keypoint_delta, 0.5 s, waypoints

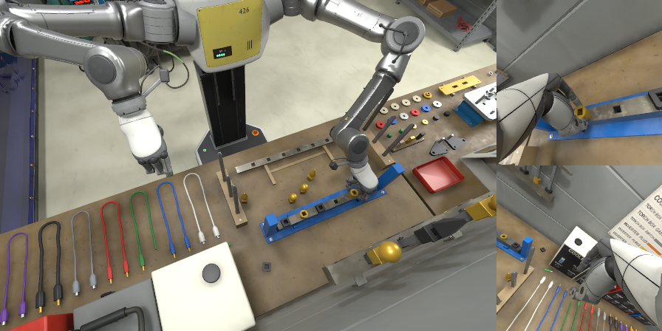R -201 524 288, 0 100 0, 37 0 -93, 22, tips 14 24 134, 16 78 135, 6 46 80, -11 44 71. L 394 859 344, 1 100 0, -68 0 74, 13, tips 15 -30 133, 17 -70 135, 7 -48 67, -11 -47 60. Base. Camera 1727, 0 88 47, 100 0 0

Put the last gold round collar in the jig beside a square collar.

R500500500501500496498500504t500500500i500500500m500500500r500500500 L500504500508499491491499510t501497500i500503500m500500500r500500500 B500500500
